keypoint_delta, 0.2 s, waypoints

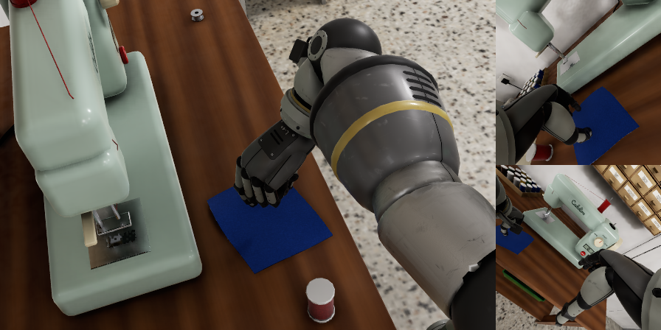R 1 417 687, 0 100 0, -96 0 -28, 81, tips 13 -10 103, 18 89 104, 3 90 105, -11 90 102, -24 88 86. L -42 589 432, 0 100 0, 89 0 46, 21, tips 13 -16 104, 13 -63 105, 5 -37 63, -8 -34 55, -18 -33 50. Camera 1520, -9 77 63, 99 12 0

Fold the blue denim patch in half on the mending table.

R500500500 L491513496504500503496500499t500500500i500500500m501500500r500500500l499500500
